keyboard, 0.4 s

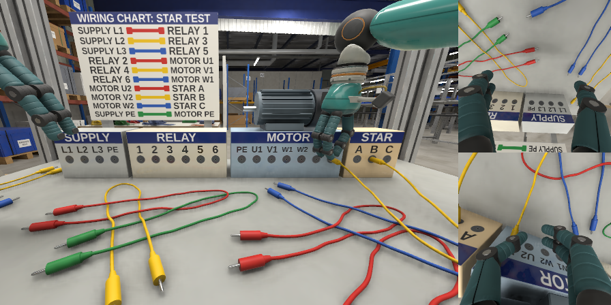R 241 95 373, -1 100 6, -89 2 -45, 22, tips 0 -20 145, 12 19 147, -12 19 147. L -309 24 229, 0 98 20, -100 1 -1, 126, tips 0 75 145, 12 -74 147, -12 -74 147. Base. Head 0 15. Camera 185, 0 26 97, 100 0 0

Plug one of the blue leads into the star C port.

R> a86 f18 s9 k1 q15 l2 x1
